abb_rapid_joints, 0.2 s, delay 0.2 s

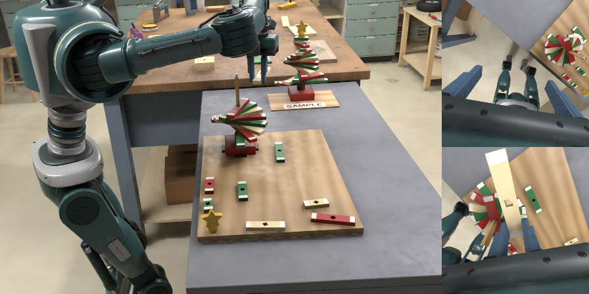R joints 103 34 -98 91 -79 90 11, 495 -151 245, 0 0 -100, 71 -71 0, 23. L joints 113 30 -75 94 -66 114 -107, 401 111 430, 0 0 -100, 0 -100 0, 110. Torso joints 459. Base. Camera -139 -1273 708, 36 81 -47, 90 -44 -7
T_ROB_R: MoveAbsJ [102.8,34.4,-97.6,91.0,-79.3,89.8,10.9], vmax, fine, tool0;
T_ROB_R: g_MoveTo 22.9;
T_ROB_L: MoveAbsJ [113.5,29.7,-74.9,94.5,-65.6,113.6,-107.2], vmax, fine, tool0;
T_ROB_L: g_MoveTo 110.0;
Set_torso [459.5];
Set_base [0.0,0.0,0.0];

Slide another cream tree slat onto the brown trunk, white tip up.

T_ROB_R: MoveAbsJ [105.7,39.4,-94.6,98.1,-76.7,94.2,-1.9], vmax, fine, tool0;
T_ROB_R: g_MoveTo 13.1;
